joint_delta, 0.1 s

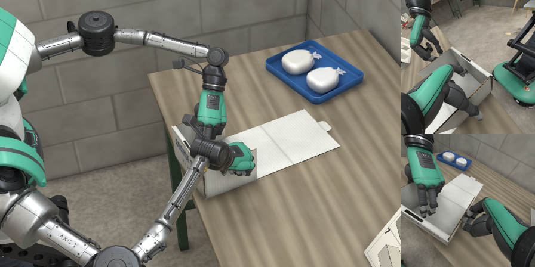R joints 65 47 -54 101 69 -63 32, 563 -106 95, -11 32 -94, 95 32 0, 1, tips 15 38 124, 23 52 124, 6 56 125, -10 40 66, -21 39 60. L joints 97 21 -98 56 132 -84 -65, 528 59 71, -29 10 -95, 19 98 5, 96, tips 16 16 122, 24 -105 125, 6 -105 125, -10 -40 66, -21 -39 59. Torso joints 230. Base. Camera 239 -1237 1253, 17 73 -66, 96 -27 -5

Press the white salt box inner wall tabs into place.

R501499501500504501497505t500500500i503511503m500501500r500500500l501500499 L501492498495499497500499t497489503i500499500m500500500r500500500l500500500 B500500500
